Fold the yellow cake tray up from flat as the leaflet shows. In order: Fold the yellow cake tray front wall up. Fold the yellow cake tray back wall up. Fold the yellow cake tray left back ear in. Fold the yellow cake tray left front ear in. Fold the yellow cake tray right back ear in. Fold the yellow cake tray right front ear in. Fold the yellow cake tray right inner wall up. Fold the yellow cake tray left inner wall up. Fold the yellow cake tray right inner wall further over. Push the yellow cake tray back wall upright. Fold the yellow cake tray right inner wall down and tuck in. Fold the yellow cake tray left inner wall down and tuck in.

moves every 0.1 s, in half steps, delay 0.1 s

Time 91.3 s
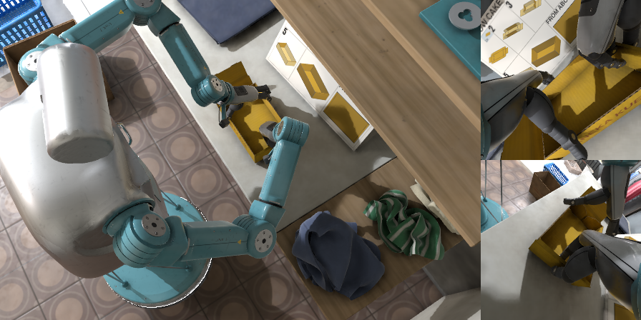C569 R504834384511598482448521583000t516535623i517551624m506543572e489795310 L485831414500600500413500450096t515533610i522378614m504377615e419752453

Rm500500497
Rt503526489i505474486m500500497
R502496499503500501500t502519493i504480491m500500497
R502492496506500503500t501514495i503485493m500500497
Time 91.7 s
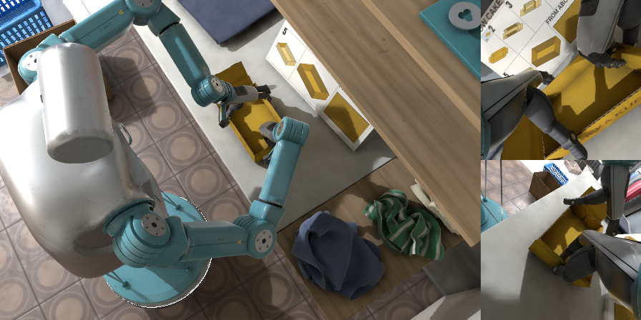C569 R504834384511598483448521583000t516536623i517551624m506544569e489795310 L485831414500600500413500450096t515533610i522378614m504377615e420752453

R504488495514500508500t500511497i502488495m500500497
R504488495521500513500t501509497i502491496m500500497
R505490497525500516500t500508497i501493497m500500497 L498506501500500500500
R504494495524500514500t500507498i501495498m500500497
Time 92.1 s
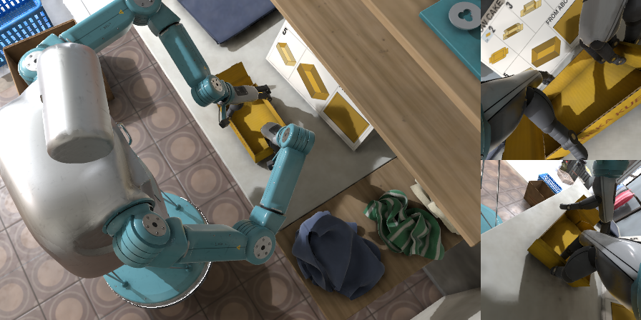C569 R504833384505599492447510584000t516534624i517550624m506545566e488796306 L485830414500600500413500450096t516533610i522378614m504377615e420752453

R505496497517500509500t500507498i500496499
Rt500506498i501496499
Rt500507498i501494498
hold
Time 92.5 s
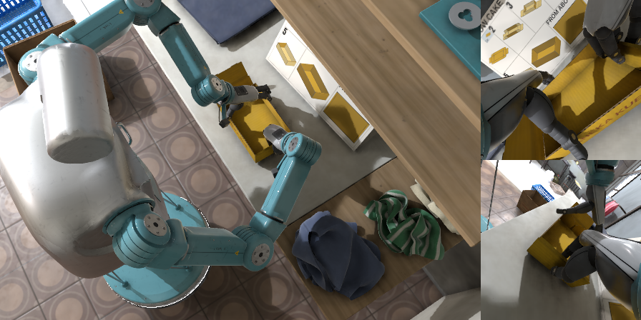C569 R504832384499600503447497585000t516534624i517552625m506545563e487798303 L485830414500600500413500450096t516533610i522378614m504377615e419752453

R500498500501502502500i501493497
R500500500507502505500t501511497i502489496
R502502499515500510500t501512497
R502506499515498510500t501512496i502489496
R500508500510500506500t501512496
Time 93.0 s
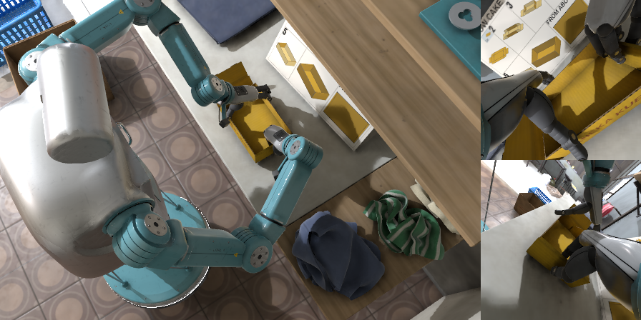C569 R504832384495600508447490585000t516534624i517551625m506545563e486799302 L485830414500600500413500450096t516533610i522378614m504377615e419752453

R500512500506500503500
R499514498
R499518498
R499524498
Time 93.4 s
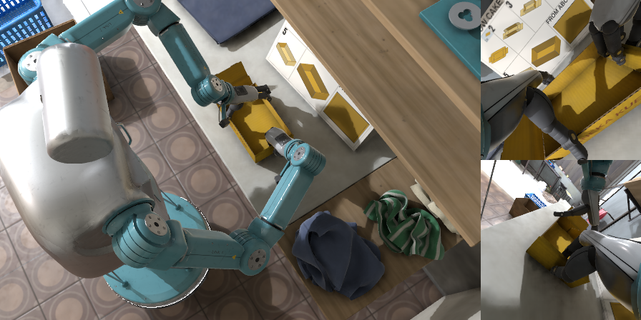C569 R504834384492599514447484584000t516534624i517551625m506546562e485800301 L485831414500600500414500450096t516533610i522378614m504377615e419752453

R499528498
R499530498i502488495
R499532498
R499534498
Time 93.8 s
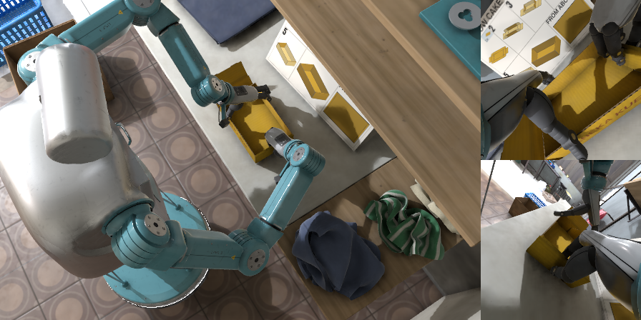C569 R504834384493599515447483583000t516534624i518550625m506546561e485800301 L485831414500600500414500450096t516533610i522378614m504377615e419752453

L500506500
hold
hold
R500522496t500510498i501492497
R500510496t500504499i500497499m500500501 Lt500498501i499506503
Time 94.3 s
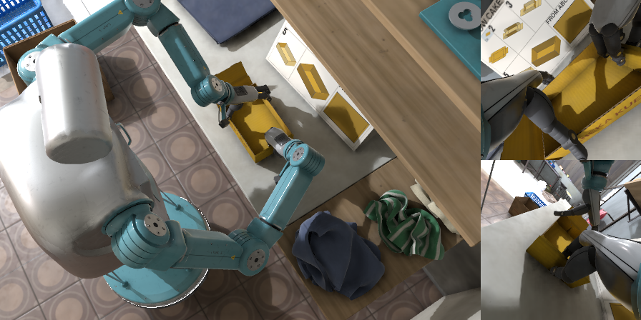C569 R504834384493599515447484583000t516533624i518549625m506546561e485801301 L485831414500600500414500450096t516532610i522377614m504377615e420752453

R500502496495500503500t500499500i500500499
R501494497496500500500t500498500i500501500
R499482498495500498500t500497500
R497466499494500497500t500497500i500501500
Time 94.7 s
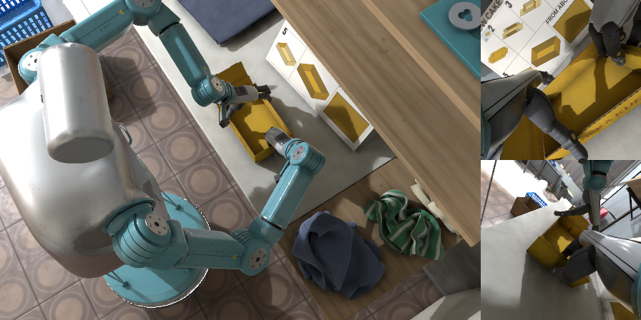C569 R504833384493599512447486584002t516533624i518552625m506546562e485800301 L485831414500600500413500450096t516533609i521378614m504377615e419752453

R498446501491500496500t500495500i499506499m500499502
R497436506491500496500t500489500i498517499m500498507
R479454532490500494500t499491501i497519499m500499506
R463486560490500494500t500495500i498512500m500497506
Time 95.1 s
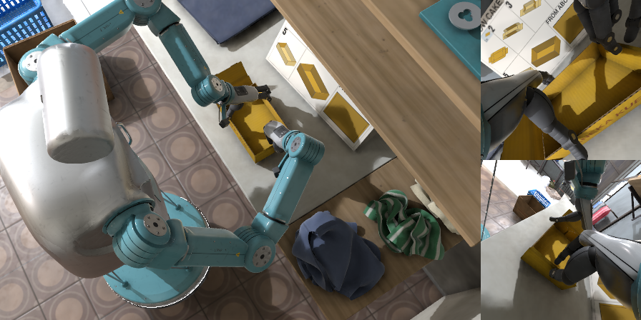C569 R504823384496600507447492585010t516527624i517558625m506545564e489796303 L485831414500600500413500450096t516533609i521379614m504377615e419752453

R464522562493500495500t499500500m500500505
R473548545495500496500t500502500i500499501m500499505
R485558522m500500504
R495554507m500500502
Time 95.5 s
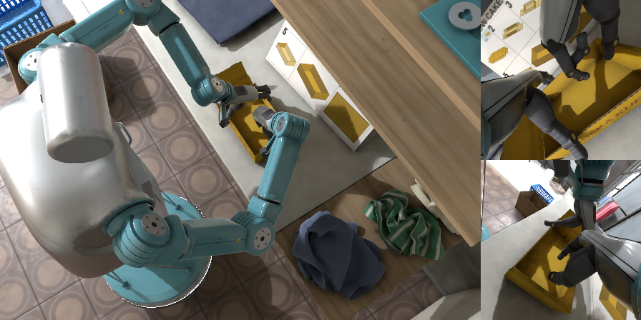C569 R497826395500600501447499585020t515523624i515571625m506544572e487796312 L485831414500600500413500450096t516533609i521379614m504377615e419752453

R501542502500500500500m500500501 Li499504502
R503532501
R503528501m500500501
R501524502
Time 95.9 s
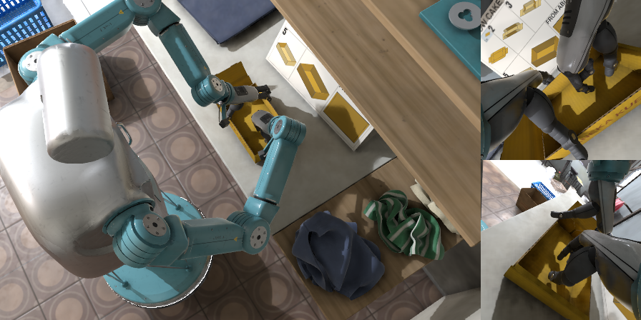C569 R496835396500600500447500585018t515524624i516570626m506543574e485799313 L485831414500600500413500450096t516533609i521379614m504377615e419752453

R500522500i499501500
Rt499501500
Rt499502500
Ri499502500
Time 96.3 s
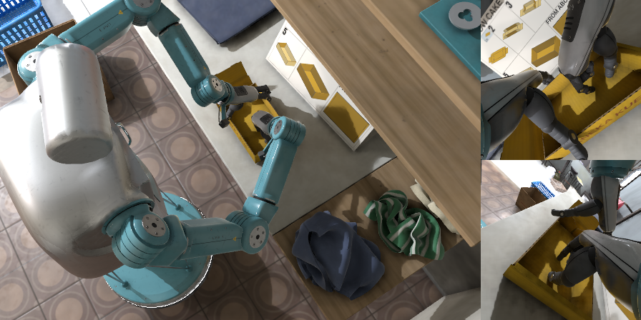C569 R496836396500600500447500585019t516522624i516569625m506543574e485799313 L485831414500600500413500450096t516533609i521378614m504377615e419752453

Li500503502
Rt499503500 L498504504500502500500t500499501i500501501
Rt499502500 L498500505500504500500t500500499i500499500m500499500
Rt499505500i500497500m500500499 L498494505500504500500t500502498i500499499m500498499
Rt500509499i501492499m500500497 L499484503t499503497i499499498m500497497
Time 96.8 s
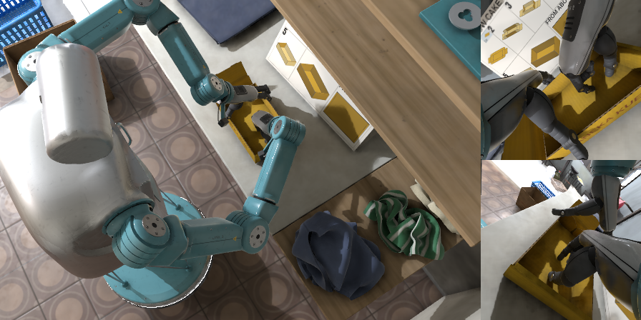C569 R496836396500600500447500585019t516523624i515569625m506543574e485799313 L484830414500600500413500451096t516533609i521376613m504377615e419752453

Rt500512498i501490498 L501460502501502497500i500498498m500497497
Rm500500497 L503438505501506497500i500495495m500495495
Rt499509499i500498500m500500497 L499442510501516497500i500494495m500495496e478456522
Rt498499500i499509502m500500502 L495458515501526497500i500496496
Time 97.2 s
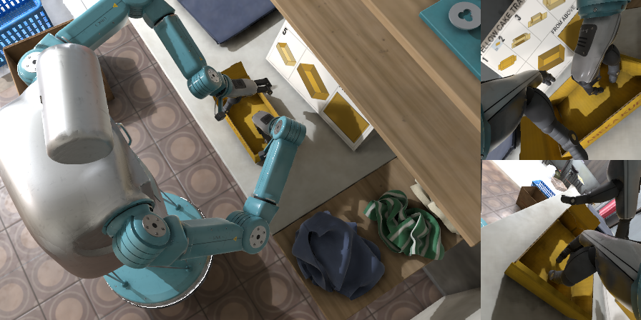C569 R497836396501600499447501585012t517525624i516560623m507543571e485798313 L484820415501600501411502455096t515536607i521373610m504372610e417747456

Rt498498501i499510502m500500502 L493470516501530497500
L493476516500530496500
Ri499508502m500500502 L492478514500530496500
Rt497500500i499507501 L493480516502530495500
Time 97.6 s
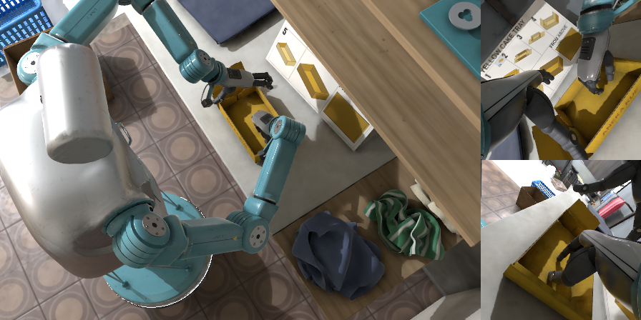C569 R496836396501600500447501585017t516523624i516566625m507543572e485799313 L482814418505600501403505476096t515536607i521370607m504370608e410741461

Rt497500500i499507501 L494484513501526497500
Ri499508501 L497488511501520497500e480482509
Ri499508501 L499494507
L500498504500504500500
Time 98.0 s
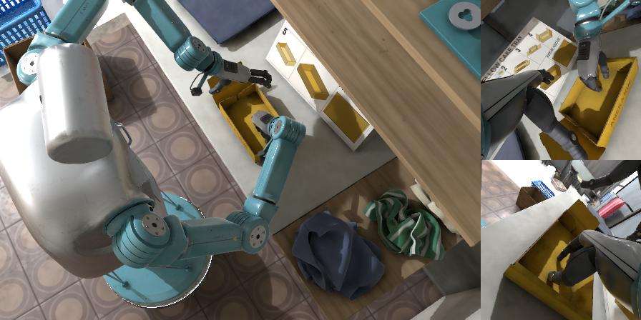C569 R496836396500600500447500585017t516523624i516568625m507543574e485799313 L481810421508600501401508493096t515536607i521370607m504370608e403738465

Rt497500500i499508501
hold
Rt496501500i498508501 L503502501
hold
L503504501
L504504502
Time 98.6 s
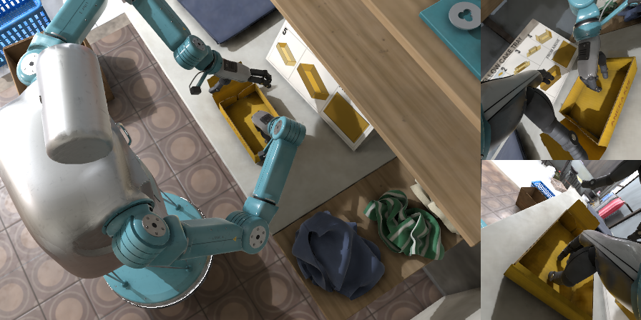C569 R496836396500600500447500585018t516523624i515569625m507543574e485799313 L481810420508600501400508494096t515536607i521370607m504370608e402737465

Ri499508502
Rt496501501
hold
hold
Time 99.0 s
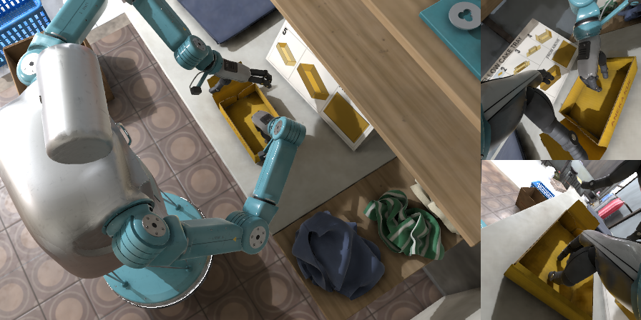C569 R496836396500600501447500585018t515523625i515569626m507543574e485799313 L481810421508600501400508494096t515536607i521370607m504370608e403737465

Rt496501500 Li500501501m500501500
Lt500496505i498506506m499519506
Ri500508500 Lt501488510i496513511m500558501
Rt496501499 Lt499481514i495520514m501578478
Lt500481512i496516510m502565462
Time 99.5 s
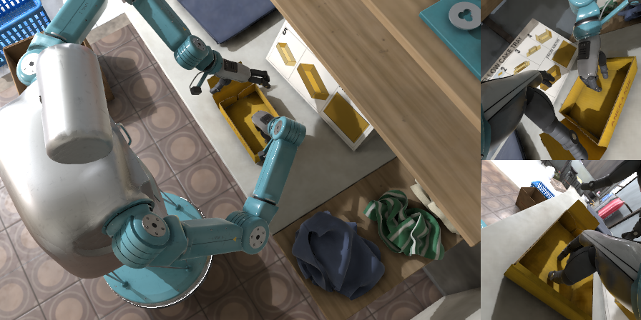C569 R496836396500600500447500585018t516524625i515570626m507543574e485799313 L481810421508600501400508494096t515532611i519375612m504391614e403737465

Ri500505500 Lt501486507i498513507m502532467
Ri500504500 Lt500493503
Lm501502494
Rt495501500i499503501 Lm500501496
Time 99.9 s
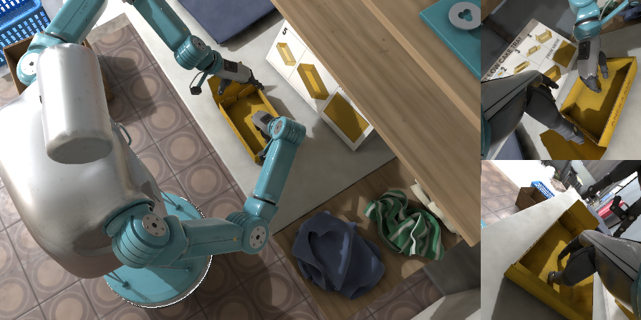C569 R496836396500600500447500585020t516523624i515573625m507543574e485799313 L481810421508600501400508494074t516513623i515393623m506455578e403737465

Ri499502501 L500502504500506500500t500489502i500506502m500501497
L496502509499516498500t500488502i500511502
Rt495502499i500501501 L491502517498526497500t500489501i500511501
L489504520496534498500t500489500i500511500
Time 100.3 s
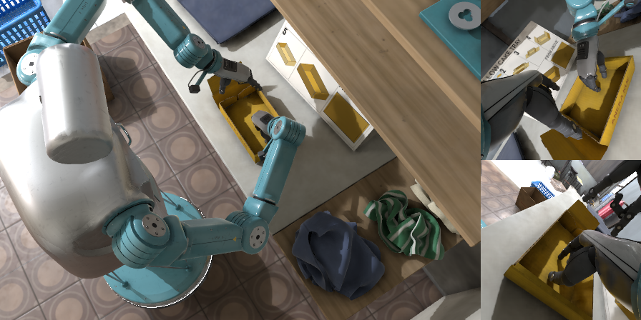C569 R496836396500600500447500585020t515523625i515572626m507543574e485799313 L480810421508600500400508499062t515505625i516399625m506456574e401737466

L490504522496538498500t500490500i500510500
Ri500502501 L492504523498538497500t500489500i500512500
Rt499502500 L492504518498534497500t500489500i500512500
Ri500502500 L493502516496526498500t500490500i500511500e494468497
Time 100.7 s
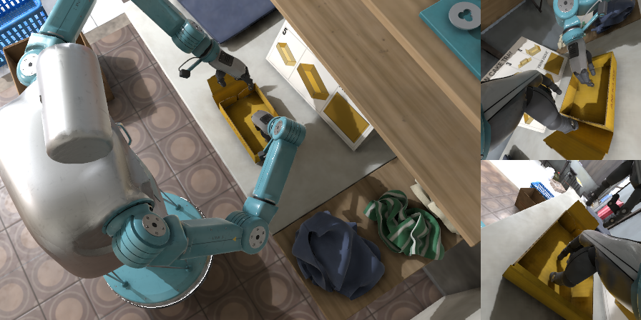C569 R496836396500600501447499585018t513524624i515571626m507543574e485799313 L478811425510599496404511525043t515493625i516414626m506456574e395733468

Rt500502500 L495502515498522497500t500491500i500512500e500480496
L496502514499520498500t500491500i500512500e496492500
Rt501501500i500501500 L496504514499524498500t500491500i500511500e478542517
Rt501501501 L493504516498530497500t500490500i500506500e457584529
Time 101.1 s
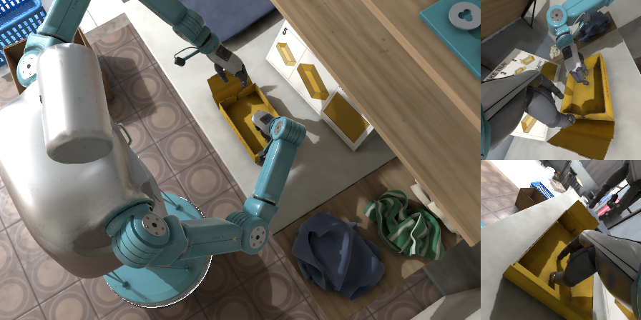C569 R496836396500600501447499585018t513524624i515571625m507543574e485799313 L476811428512599493410514542024t515481625i516428626m506456574e394729467

L488504523498534497500t500498499i500504499
Rt502500501i499500501 L489502525497538495500t501487497i502515496m500500498
L490504522497540495500t500497500i500501500m500500501
Ri499499500 L491504521497540495500t500491498i500507498m500500499
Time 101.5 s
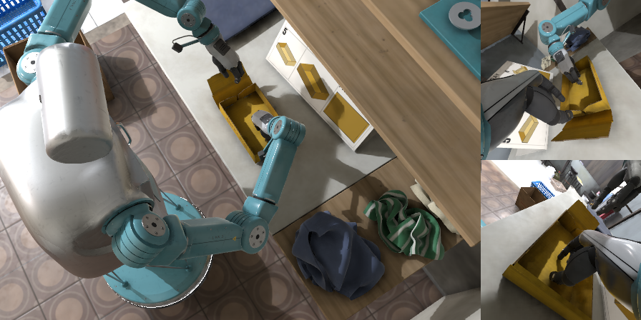C569 R496836396501600501447500585018t513525624i515571625m507543574e485799313 L474811432512599488423517562012t516473624i516437625m506456574e386745472

Rt503500500 L488504528497538495500t499503501i498493502m500500501
L482506538493534492500
Rt504500500 L473510557487526489500
L459514578477514483500
